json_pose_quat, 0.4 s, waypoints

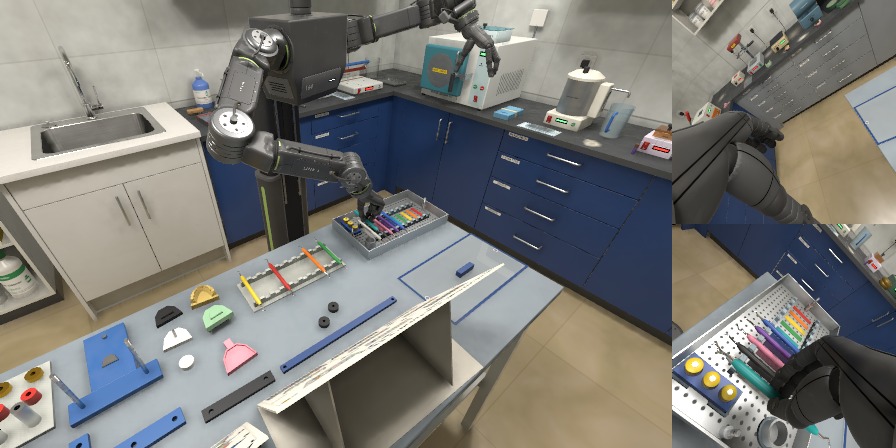R 425 -177 79, -5 -12 -99, 32 94 -13, 5, tips 13 30 104, 20 48 105, 5 48 105, -8 35 48, -18 34 43. L 540 180 439, 0 0 -100, -100 0 0, 81, tips 13 10 103, 18 -89 104, 3 -90 105, -11 -90 102, -24 -88 86. Base. Camera 828 -864 647, -48 64 -60, 80 60 0
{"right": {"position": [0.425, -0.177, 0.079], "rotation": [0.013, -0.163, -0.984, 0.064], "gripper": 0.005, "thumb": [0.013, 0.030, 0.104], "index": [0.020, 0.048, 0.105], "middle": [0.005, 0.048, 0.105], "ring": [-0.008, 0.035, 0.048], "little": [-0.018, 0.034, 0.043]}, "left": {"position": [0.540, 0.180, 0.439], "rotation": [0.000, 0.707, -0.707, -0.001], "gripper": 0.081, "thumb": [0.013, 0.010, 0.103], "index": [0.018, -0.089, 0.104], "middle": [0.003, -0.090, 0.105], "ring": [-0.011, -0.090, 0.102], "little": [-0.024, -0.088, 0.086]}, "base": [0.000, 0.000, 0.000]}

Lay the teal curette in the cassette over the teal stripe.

{"right": {"position": [0.459, -0.055, 0.070], "rotation": [0.009, -0.173, -0.983, 0.067], "gripper": 0.000, "thumb": [0.014, 0.041, 0.100], "index": [0.019, 0.042, 0.103], "middle": [0.005, 0.042, 0.102], "ring": [-0.008, 0.034, 0.048]}, "left": {"position": [0.540, 0.181, 0.439], "rotation": [0.001, 0.707, -0.707, -0.001]}}
